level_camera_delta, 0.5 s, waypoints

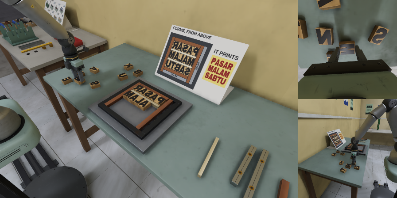R -406 550 823, 0 100 0, 78 0 -62, 49. Base. Camera 587, -1 66 75, 100 1 0

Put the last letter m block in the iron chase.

R548450470501476500489 B500500500
